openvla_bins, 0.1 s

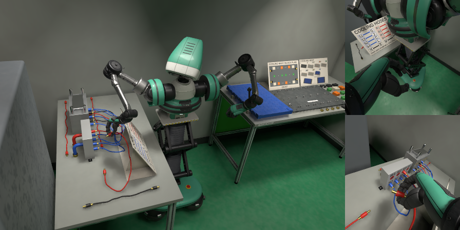R -385 114 1594, -32 87 38, -71 -48 51, 13, tips 15 31 124, 23 59 125, 7 60 125, -10 43 56, -22 41 51. L 413 -1 1753, 0 54 84, 100 -2 1, 29, tips 15 -25 124, 24 -69 125, 7 -68 125, -10 -40 66, -21 -39 60. Base. Camera 2093, 8 -82 -56

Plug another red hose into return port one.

124 128 142 130 141 133 0 128 128 128 128 128 128 128 128 128 128 128 128 128 128 128 128 128 128 128 128 128 78 128 128 128 128 128 128 128 128 128 128 128 128 128 128 128 128 128 128
